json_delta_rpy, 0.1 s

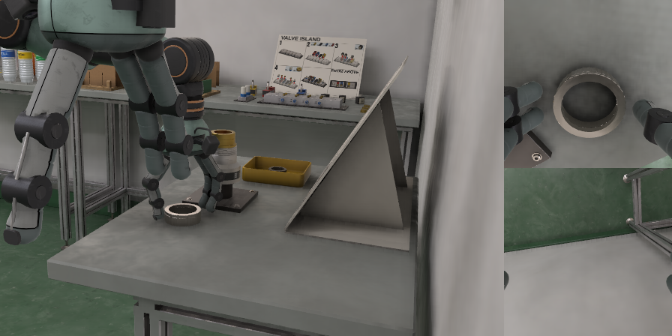R 545 -238 1063, 0 0 -100, 0 100 0, 126, tips 0 -75 146, 12 74 147, -12 74 147. L 346 204 875, 0 0 -100, -50 -86 0, 73, tips 0 45 145, 12 -44 146, -12 -44 147. Base. Camera 761 -515 1170, -37 89 -27, 92 39 4

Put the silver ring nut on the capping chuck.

{"left": {"position": {"x": -0.4, "y": -0.3, "z": -2.8}}}
